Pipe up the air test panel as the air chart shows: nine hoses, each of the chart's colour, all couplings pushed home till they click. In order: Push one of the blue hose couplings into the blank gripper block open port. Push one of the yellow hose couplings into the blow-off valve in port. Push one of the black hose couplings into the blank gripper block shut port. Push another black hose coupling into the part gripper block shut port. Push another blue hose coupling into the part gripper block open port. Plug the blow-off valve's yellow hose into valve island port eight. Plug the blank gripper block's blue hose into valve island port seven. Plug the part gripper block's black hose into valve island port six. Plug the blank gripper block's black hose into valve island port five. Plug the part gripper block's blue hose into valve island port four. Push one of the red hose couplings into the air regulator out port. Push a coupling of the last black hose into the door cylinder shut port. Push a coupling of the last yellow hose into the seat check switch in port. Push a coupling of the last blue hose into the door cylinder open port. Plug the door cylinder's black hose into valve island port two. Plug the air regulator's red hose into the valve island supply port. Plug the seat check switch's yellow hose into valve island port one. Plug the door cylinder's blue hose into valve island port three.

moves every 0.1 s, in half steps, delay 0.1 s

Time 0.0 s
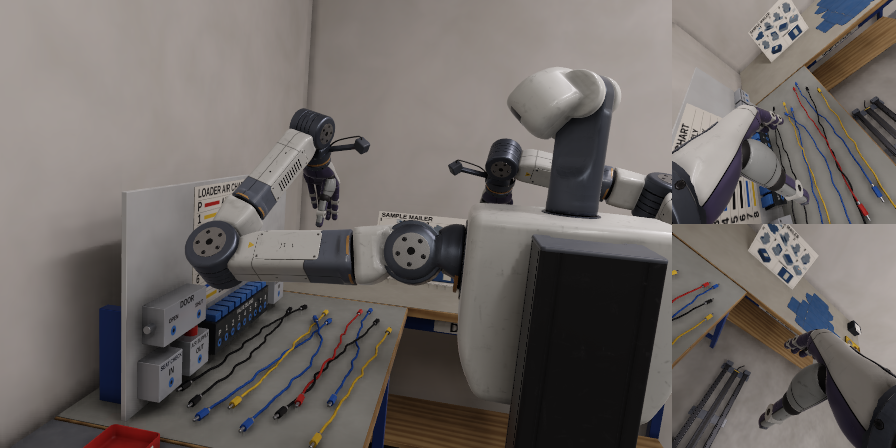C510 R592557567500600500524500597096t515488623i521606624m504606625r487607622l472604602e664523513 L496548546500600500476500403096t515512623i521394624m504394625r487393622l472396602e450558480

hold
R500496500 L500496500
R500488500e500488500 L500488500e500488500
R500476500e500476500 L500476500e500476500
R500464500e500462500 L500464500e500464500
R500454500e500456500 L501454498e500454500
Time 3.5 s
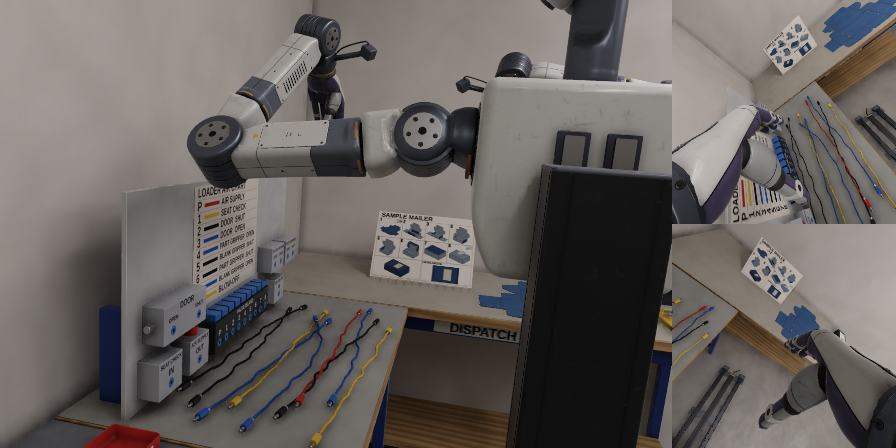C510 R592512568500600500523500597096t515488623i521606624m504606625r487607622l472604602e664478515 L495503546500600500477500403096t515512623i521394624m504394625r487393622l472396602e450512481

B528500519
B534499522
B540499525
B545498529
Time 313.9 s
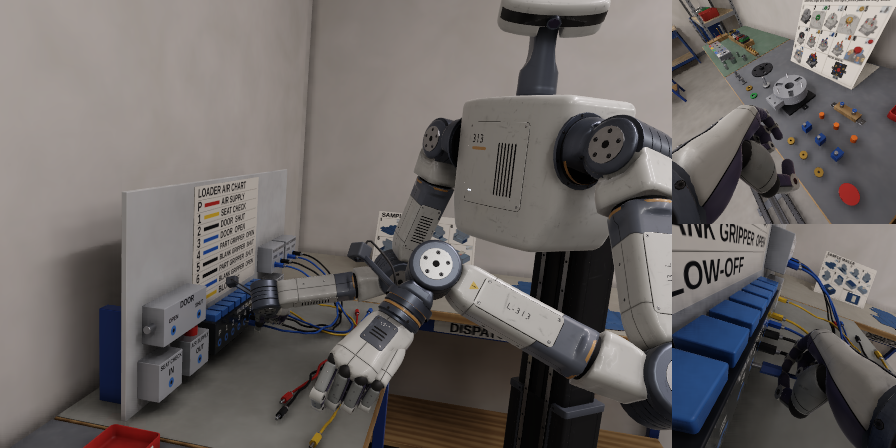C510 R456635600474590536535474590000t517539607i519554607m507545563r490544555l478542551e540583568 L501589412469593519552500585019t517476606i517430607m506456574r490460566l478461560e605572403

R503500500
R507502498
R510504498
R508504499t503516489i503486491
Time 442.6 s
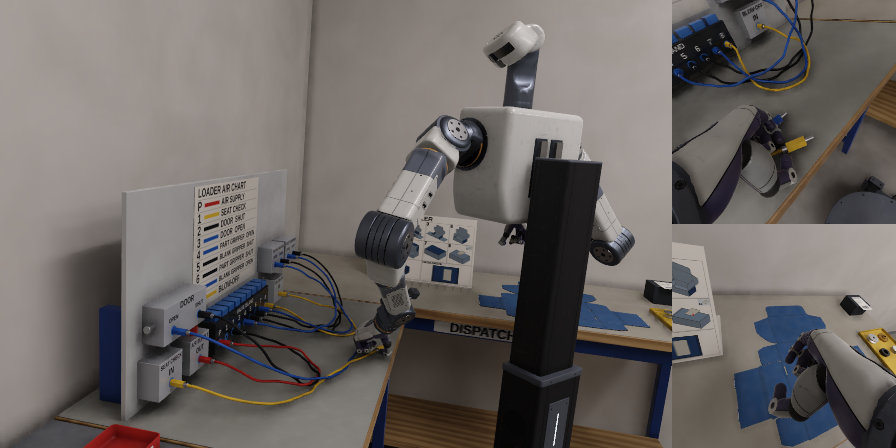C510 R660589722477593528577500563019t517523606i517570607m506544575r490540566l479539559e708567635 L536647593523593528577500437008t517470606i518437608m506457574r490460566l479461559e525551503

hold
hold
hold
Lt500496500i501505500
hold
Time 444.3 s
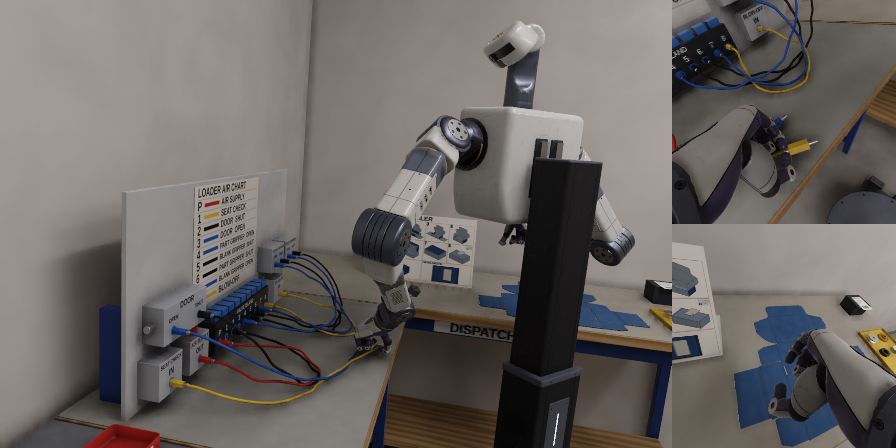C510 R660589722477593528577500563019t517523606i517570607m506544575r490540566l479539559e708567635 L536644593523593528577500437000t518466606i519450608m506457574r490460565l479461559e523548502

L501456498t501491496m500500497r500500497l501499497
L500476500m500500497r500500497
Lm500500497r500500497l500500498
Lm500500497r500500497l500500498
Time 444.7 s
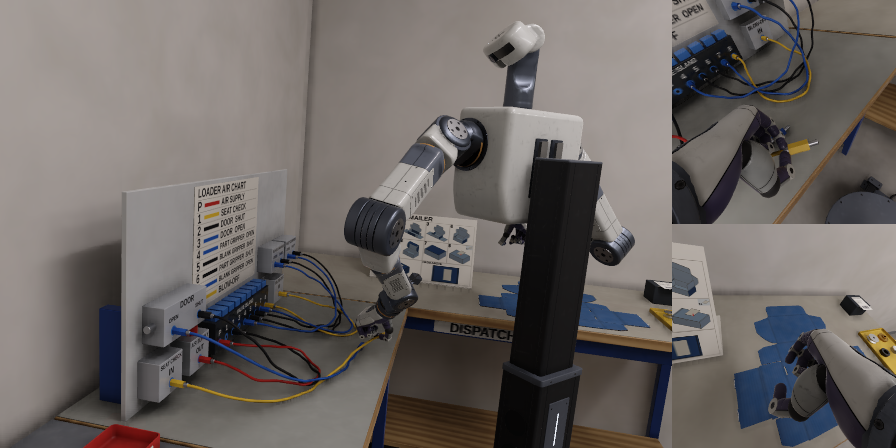C510 R660589722477593528577500563019t517523606i517570607m506544575r490540566l479539559e708567635 L536636593523593528577500437000t518465606i519450608m506456569r490460561l479460555e519543501

Lm500500497l500500498
L500494500m500500497r500499498l500499498
L497464500500498500500m500500497r500499498
L487434497500492500500l500499499e466456496
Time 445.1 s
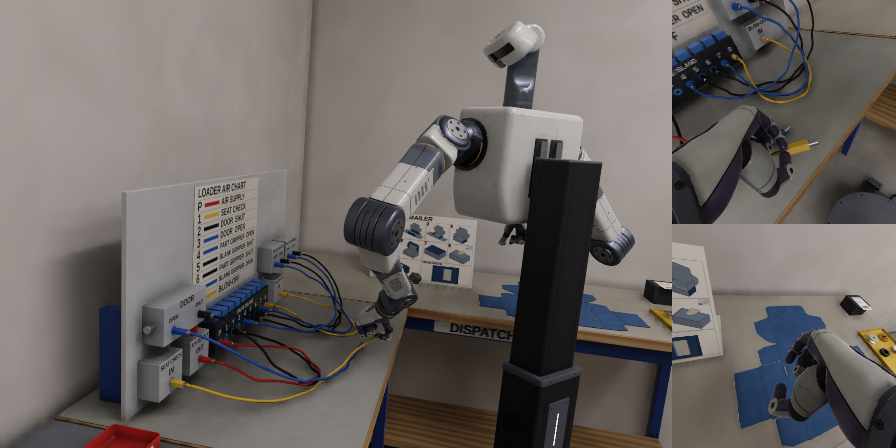C510 R660589722477593528577500563019t517523606i517570607m506544575r490540566l479539559e708567635 L536636593523593528577500437000t518465606i519450608m506456566r490460558l479460553e519543501

L458424487500468500500m500499498r500499499l500499499e467446492
L426432478500444500500t501489495i502511493
L406452471500426500500t502487493i503513491m500499499r499499499
L399470470500422500500t502485492i503514490r499499499
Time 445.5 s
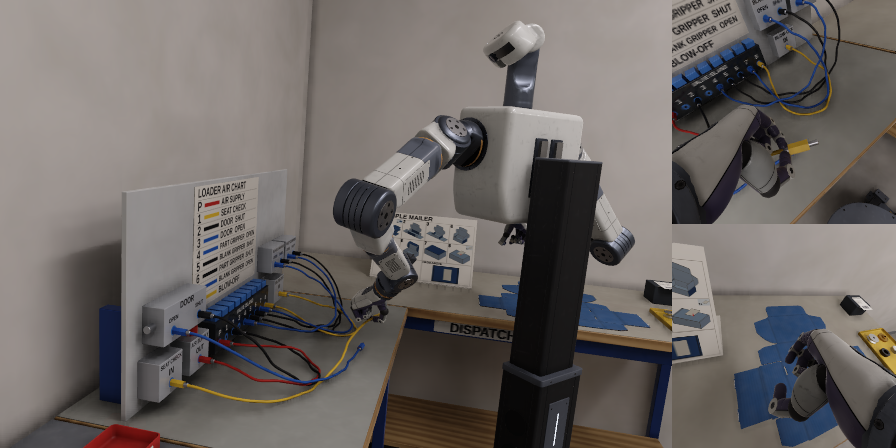C510 R660589723477593528577500563019t517523606i517570607m506544575r490540566l479539559e708567635 L528622591517593532588500453000t518465606i519450608m507456563r490458557l478459551e514534499

L399482467500420500500t502483490i503516488e518512492
L402488467500420500500t502481489i504517487e521524497
L405498462498420499500i504517486r500499500e527536500
L407506458498420499500t502480489e534546504
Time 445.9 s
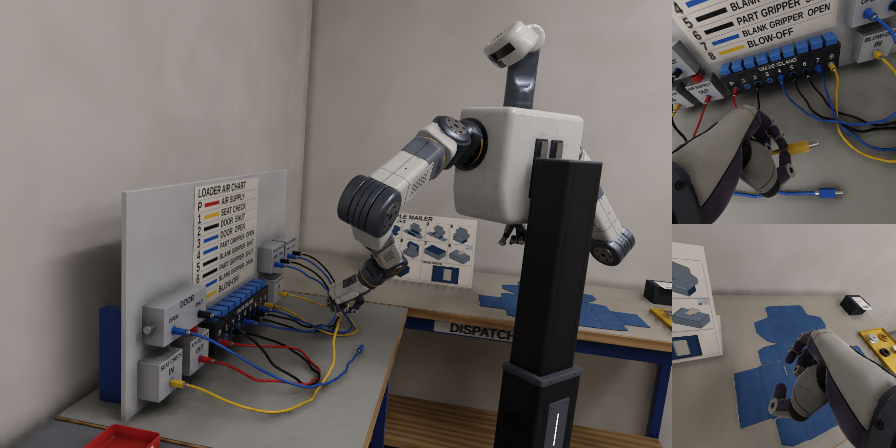C510 R660589722477593528577500563019t517523606i517570607m506544575r490540566l479539559e708567635 L505617585496593536599499512000t518464606i520451607m507455563r490458556l478459551e518536498

L409510452500420497500i504517486e533550508
L413510450501422498500e531552514
L412514452501420498500e526560525
L408520456500420500500e518568540
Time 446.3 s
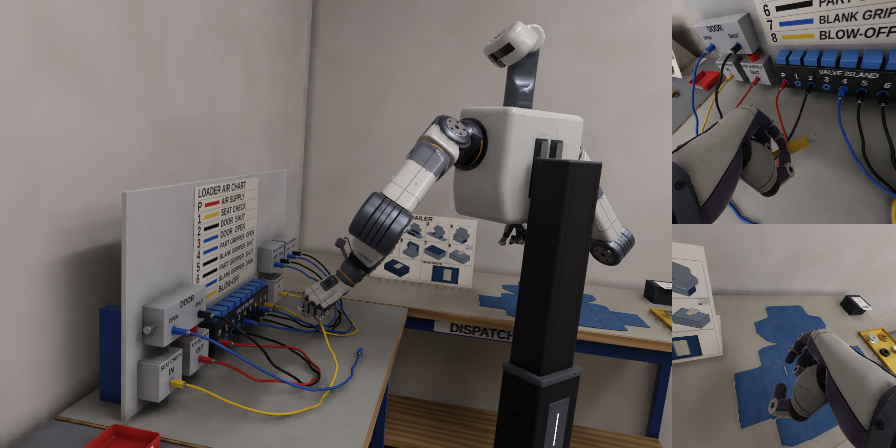C510 R660589722477593528577500563019t517523606i517570607m506544575r490540566l479539559e708567635 L489618576482593531583497556000t517464606i520451607m507455563r490457556l478459551e522543499

L400524465500420500500e507576559
L395530474502424501500e495578575
L388546484502428501500e483576595
L392562490499440502500e473566604
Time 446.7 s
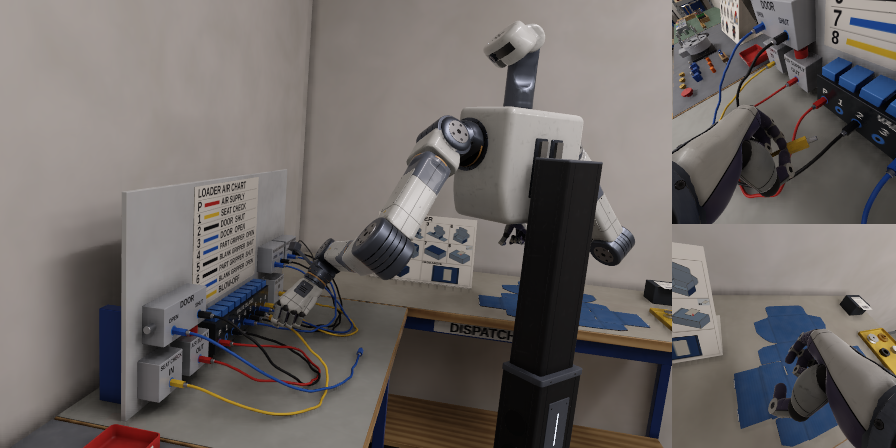C510 R660589722477593528577500563019t517523606i517570607m506544575r490540566l479539559e708567635 L468623568468593518541496591000t517464606i520451607m507455563r490457556l478459551e524557509

L419560498499464502500e474542584
L454548504499486502500
L482524503
hold
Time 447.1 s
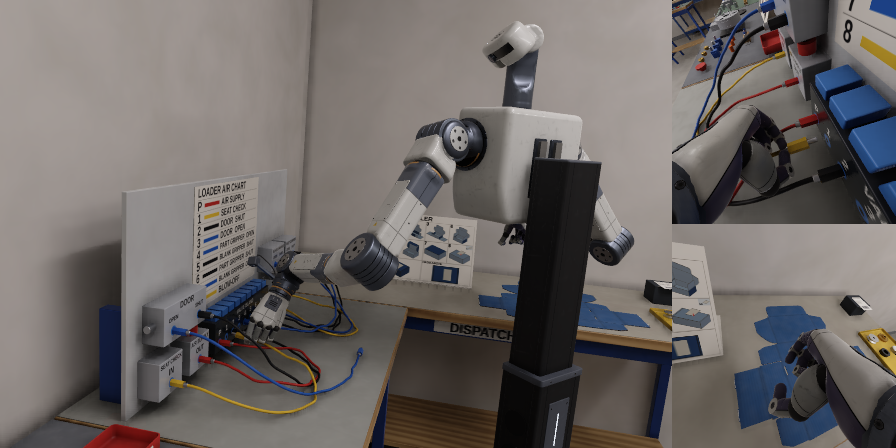C510 R660589723477593528577500563019t517523606i517570607m506544575r490540566l479539559e708567635 L451634568464593508513496599000t517464606i520451608m507455563r490457556l478459551e520567526

hold
hold
L497502500
hold
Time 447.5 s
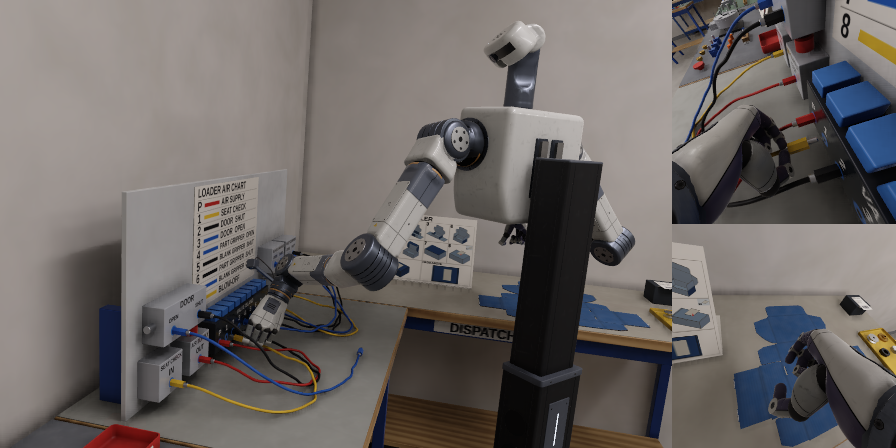C510 R660589722477593528577500563019t517523606i517570607m506544575r490540566l479539559e708567635 L451635568463593508513497599000t517464606i520451608m507455563r490457556l478459551e520567527

hold
hold
hold
L500500500
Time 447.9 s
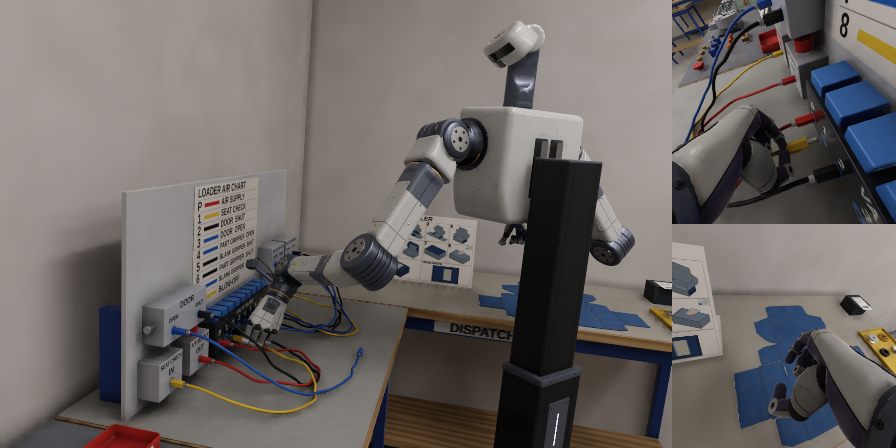C510 R660589722477593528577500563019t517523606i517570607m506544575r490540566l479539559e708567635 L451636568463593508514497599000t517464606i520451608m507455563r490457556l478459551e520567527

hold
hold
hold
hold
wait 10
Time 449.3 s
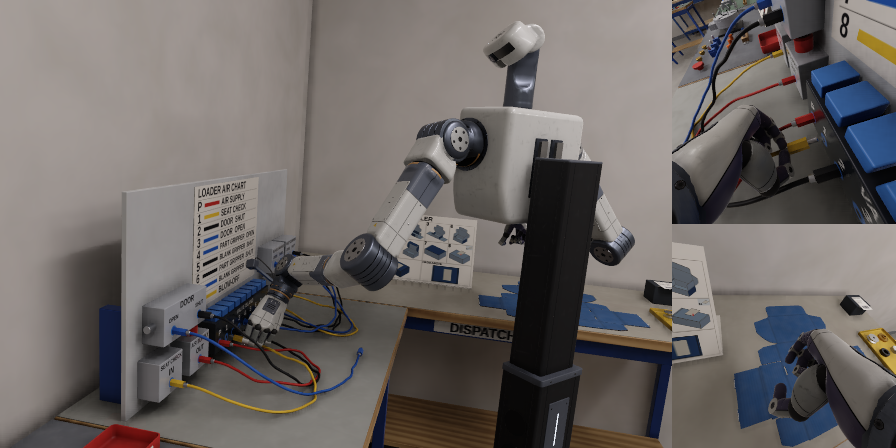C510 R660589722477593528577500563019t517523606i517570607m506544575r490540566l479539559e708567635 L451636568463593508514497599000t517464606i520451608m507455563r490457556l478459551e520567527

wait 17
L496504502
L493508505
L490506505
L489502504
L487498502
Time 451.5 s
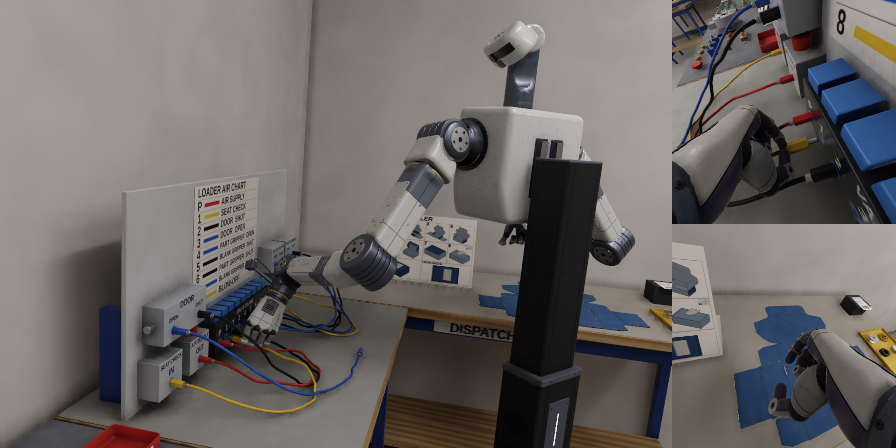C510 R660589722477593528577500563019t517523606i517570607m506544575r490540566l479539559e708567635 L450637568463593508514497599000t517464606i520451608m507455563r490457556l478459551e520568528

L490498502
L493496502
L493496502t503483490i504516487r500500499
L493496502t502487493i503513491m500499499l500499499
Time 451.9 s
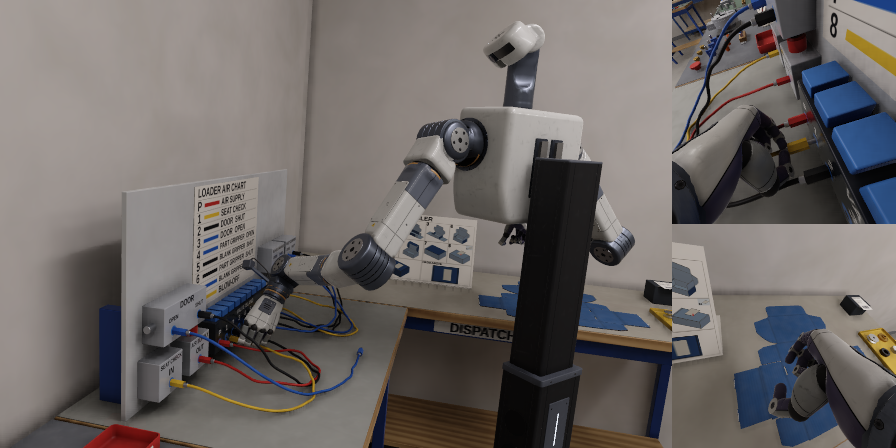C510 R660589722477593528577500563019t517523606i517570607m506544575r490540566l479539559e708567635 L448636569464593508514497599000t517464606i520451608m507455563r490457556l478459551e519568529

hold
Lt502485492i503514489
Lt503483490i504516487m500501501
Lt503482489i504517486
L494498500t503481488i504518485
L490494502
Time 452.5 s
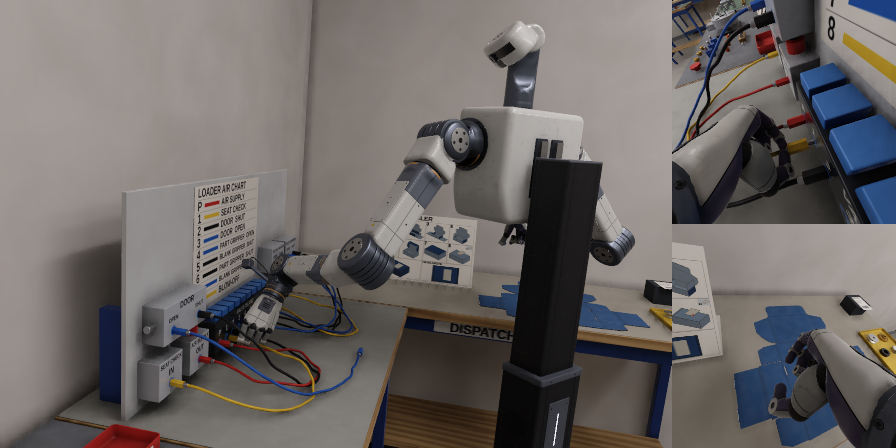C510 R660589722477593528577500563019t517523606i517570607m506544575r490540566l479539559e708567635 L448636569464593508514497599000t517464606i520451608m507455562r490457555l478458550e518568529

L485494505
L478496507
L473498506
L472496507502500501500
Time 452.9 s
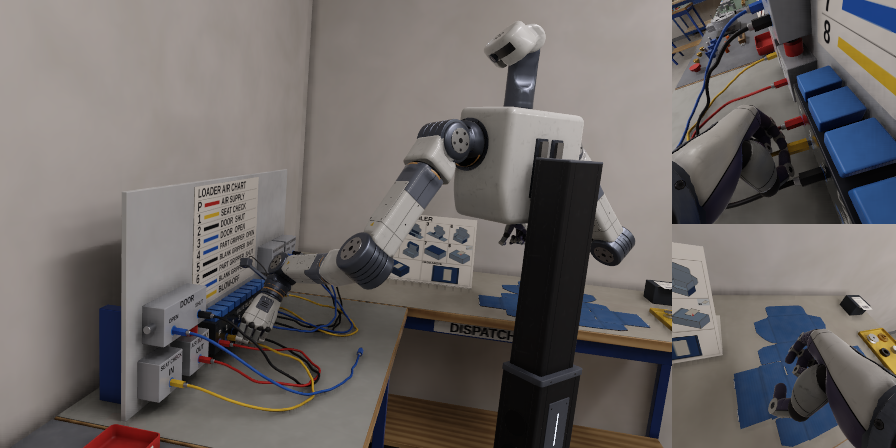C510 R660589722477593528577500563019t517523606i517570607m506544575r490540566l479539559e708567635 L446635569464593508513497599000t517464606i520451608m507455563r490457555l478458550e518567530

L476498506
hold
L483498504
L496498502
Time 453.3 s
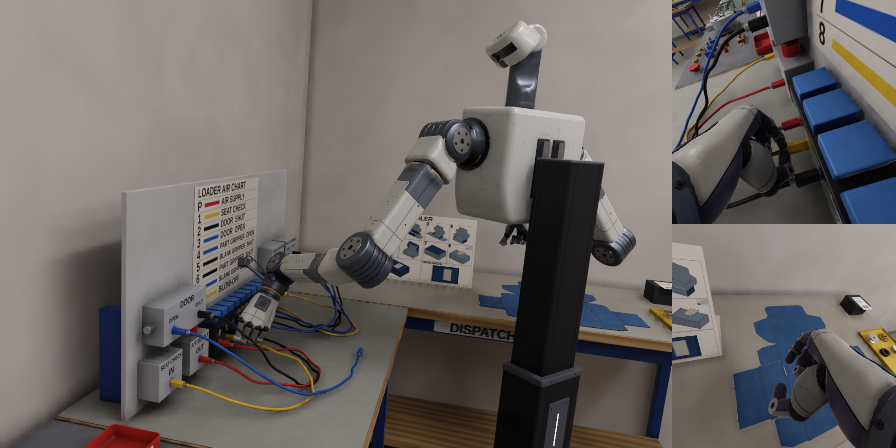C510 R661589722477593528577500563019t517523606i517570607m506544575r490540566l479539559e708567635 L445635569464593508513496599000t517464606i520450608m507455563r490457555l478458550e517568531

L502498501
hold
hold
L502498501
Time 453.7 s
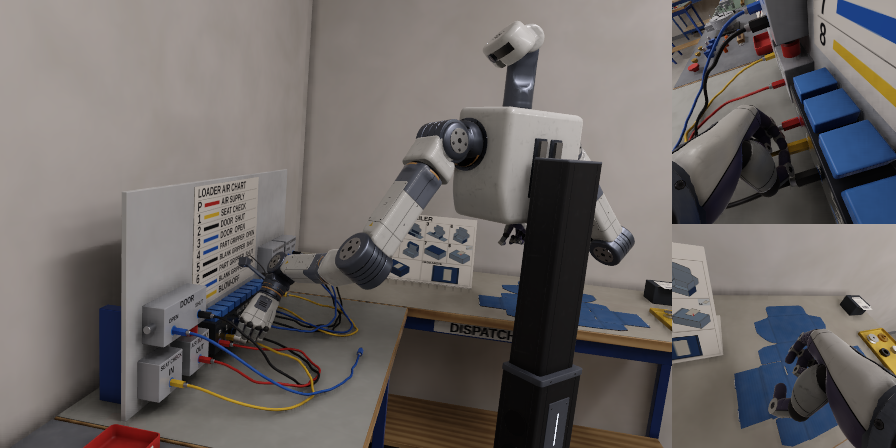C510 R660589722477593528577500563019t517523606i517570607m506544575r490540566l479539559e708567635 L445635570463593508514496599000t517464606i520451608m507455563r490457555l478458550e518568530

Lt503483490i504517487
Lt502485492i503514489
Lt502490495i502508493m500500502r500501502l501501502
Lt501499498i500496498m500501504r500502506l502503504
